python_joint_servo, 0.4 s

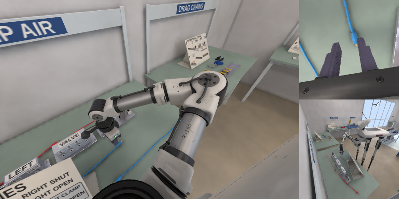R joints 66 107 -98 136 97 -73 136, 578 5 93, 0 0 -100, 93 38 0, 28. Torso joints 688. Base. Head -25 43. Camera 245 -35 635, 66 -31 -68, -43 -90 0
arm.servo_j([1.146, 1.872, -1.705, 2.367, 1.691, -1.265, 2.366])
arm.gripper.move(0.028)
torso.move(0.688)
base.move(0.000, 0.000, 0.000)
head.move(-0.442, 0.754)

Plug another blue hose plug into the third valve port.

arm.servo_j([1.138, 1.839, -1.765, 2.346, 1.631, -1.249, 2.327])
